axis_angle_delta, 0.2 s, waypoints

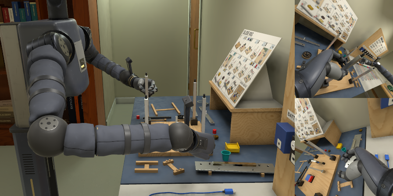R 520 -273 943, -16 87 -47, 97 4 -24, 36, tips 15 22 124, 24 72 125, 6 73 125, -10 40 66, -21 39 60. L 374 116 1003, -2 -99 -17, -100 2 0, 8, tips 15 -34 124, 24 -57 125, 7 -57 125, -10 -43 56, -22 -42 51. Base. Camera 362 -1112 1362, 1 95 -30, 100 -2 -2

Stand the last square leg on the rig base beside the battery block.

right gripper: 3.6; thumb: 0.0 0.0 0.0; index: 0.0 0.0 0.0; middle: 0.0 -0.1 0.0; ring: 0.0 0.1 -0.1; little: 0.0 0.0 0.0
left position: 0.0 -0.1 -0.4; gripper: 0.0; thumb: 0.1 -1.2 -0.4; index: -0.1 0.6 -0.2; middle: -0.1 0.7 -0.3; ring: 0.1 0.1 0.0; little: 0.0 0.0 0.0
base: 0.0 0.0 0.0
